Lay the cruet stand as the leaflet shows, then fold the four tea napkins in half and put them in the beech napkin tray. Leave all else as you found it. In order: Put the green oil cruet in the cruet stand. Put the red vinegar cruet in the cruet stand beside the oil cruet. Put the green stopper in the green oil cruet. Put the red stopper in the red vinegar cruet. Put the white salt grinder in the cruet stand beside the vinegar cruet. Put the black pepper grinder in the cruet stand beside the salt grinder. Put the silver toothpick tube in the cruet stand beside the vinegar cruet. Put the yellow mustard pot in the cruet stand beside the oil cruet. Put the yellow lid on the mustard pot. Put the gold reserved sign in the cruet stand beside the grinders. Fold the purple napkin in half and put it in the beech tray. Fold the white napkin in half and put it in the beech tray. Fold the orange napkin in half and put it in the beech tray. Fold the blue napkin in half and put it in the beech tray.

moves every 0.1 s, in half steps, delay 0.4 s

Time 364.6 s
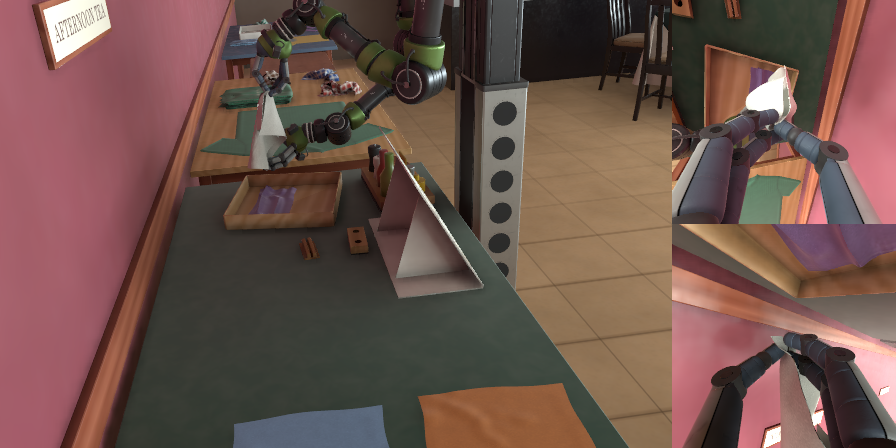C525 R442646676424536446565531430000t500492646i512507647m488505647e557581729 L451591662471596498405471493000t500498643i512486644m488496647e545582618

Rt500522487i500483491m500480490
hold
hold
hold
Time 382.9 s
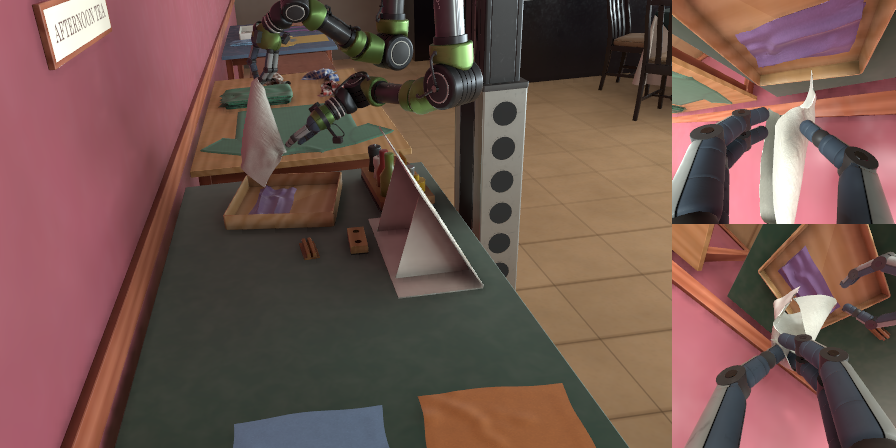C525 R443590688470595501577524440000t500496645i512502646m488503648e538583717 L464631677428559538453500412034t500526646i512476646m488475646e562582601

R497498491499512502500 L491504508503492505500
R496498493499510502500 L491502508503494505500
R498498493499510502500 L494504507
R498498493499508502500 L494504507501496502500
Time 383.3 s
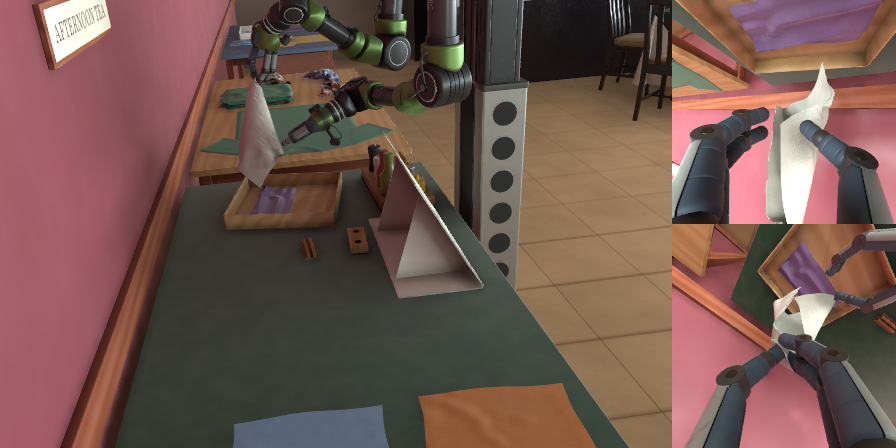C525 R442590687469595503571525434000t500496645i512502646m488503648e535582715 L461632682420551533461500408034t500526646i512476646m488475646e557583608

R500498494499508502500 L496504505501496502500
R500498494 L497502503501496502500
R501498496500504500500 L499502502499496502500
R501498498500504500500 L500502500
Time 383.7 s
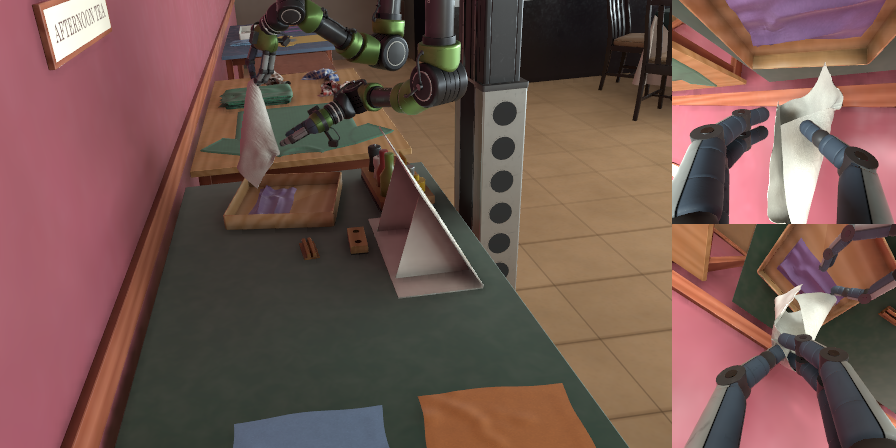C525 R441590686468595504567526430000t500496645i512502646m488503648e534582714 L460633683418549531464500407034t500526646i512476646m488475646e555583611

L502502501499498502500
hold
hold
hold
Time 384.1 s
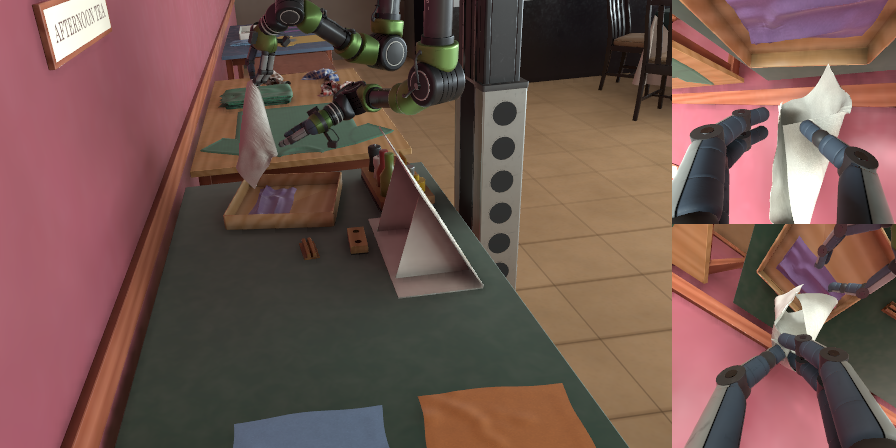C525 R441589685468594505565526428000t500496645i512502646m488503648e533582713 L459633683417548530466500406034t500526646i512476646m488475646e554583612

hold
hold
hold
hold
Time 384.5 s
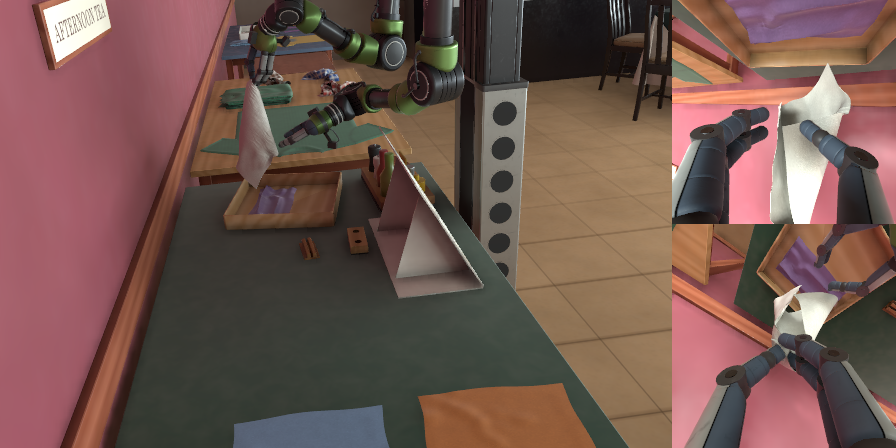C525 R441589685468594505564526428000t500496645i512502646m488503648e532582713 L459634683417547529467500406034t500526646i512476646m488475646e554583613

hold
hold
hold
hold
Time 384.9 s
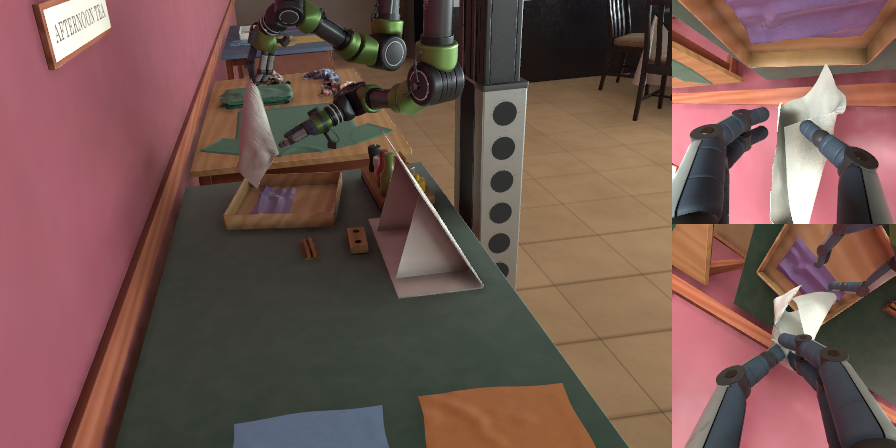C525 R441589685468594505564526428000t500496645i512502646m488503648e532582713 L459634683417547529467499406034t500526646i512476646m488475646e554583613

hold
hold
hold
hold
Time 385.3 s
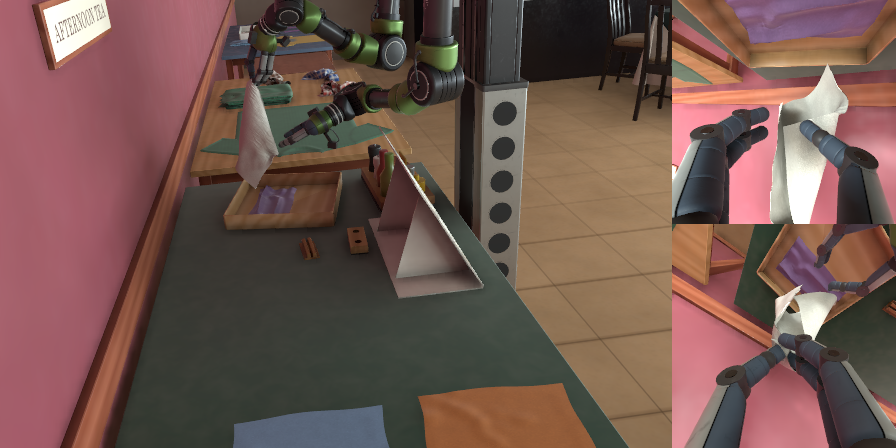C525 R441589685468594505564526428000t500496645i512502646m488503648e532582713 L459634683417547529467499406034t500526646i512476646m488475646e554583613

hold
hold
hold
hold
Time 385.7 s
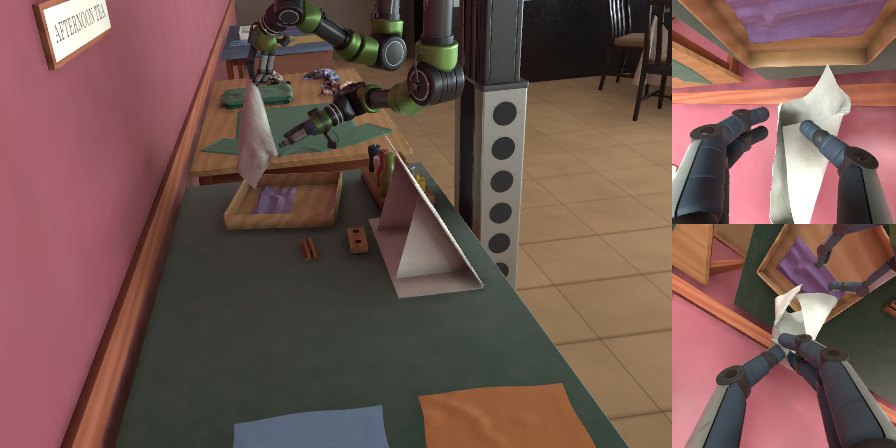C525 R441589685468594505564526428000t500496645i512502646m488503648e532582713 L459634683417547529467499406034t500526646i512476646m488475646e554583613

L495500503t500498499
L489504507502500501500t500493498i500504499m500504499
L478506512t500498499i500501500m500501500
L470510518t500493498i500506499m500505499
L464510523t500500501i500500501m500500501
L460512524t500494499i500505499m500505499
L458510521t500501501i500501500m500501500
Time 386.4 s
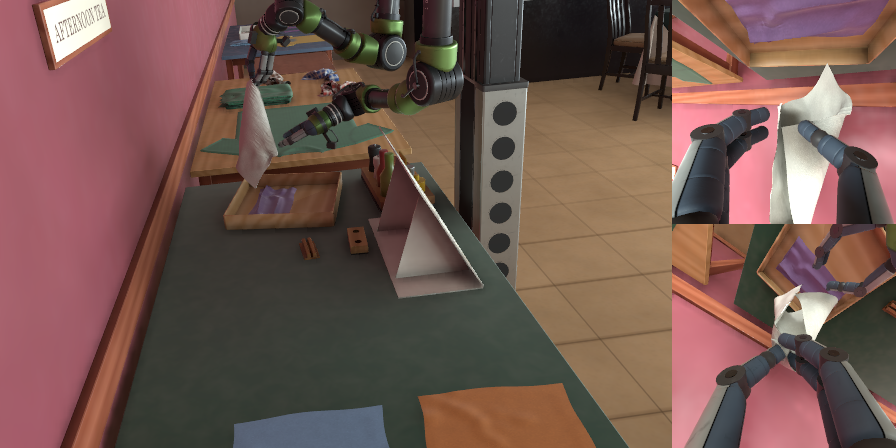C525 R441589685468594505564526428000t500496645i512502646m488503648e532582713 L458634684417547529467500406028t500523644i512477646m488477646e554583613

L459510519t500503501i500499500m500499500
L460510515i500497501m500498501
L463510514
L468508509
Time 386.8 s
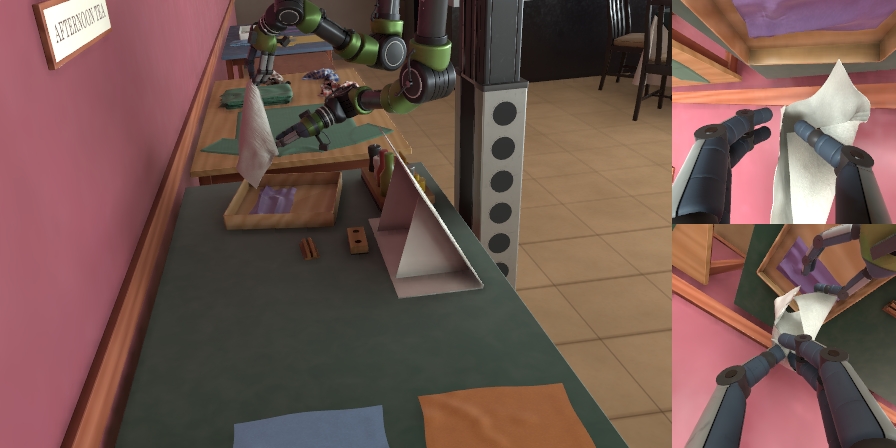C525 R441589685468594505564526428000t500496645i512502646m488503648e532582713 L452636687417547530467500406022t500519644i512480646m488480646e550582618

L475508507
L484504504
hold
hold
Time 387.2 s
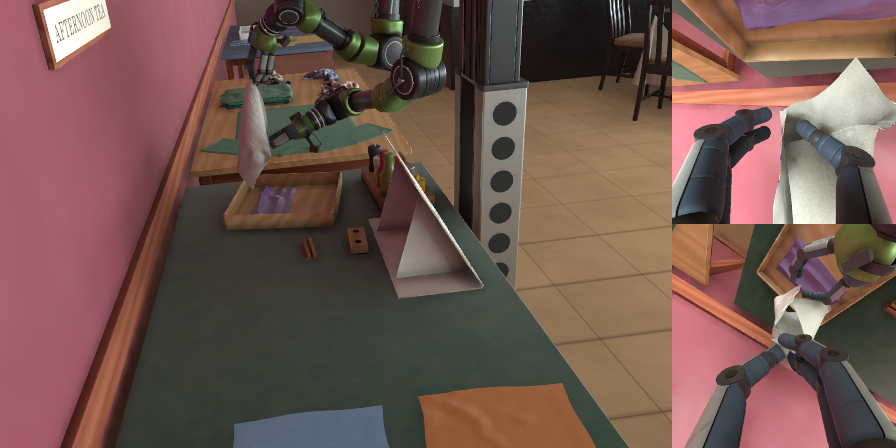C525 R441589685468594505564526428000t500496645i512502646m488503648e532582713 L445638690417547530467500406027t500523645i512478646m488478646e546581624

hold
hold
hold
hold
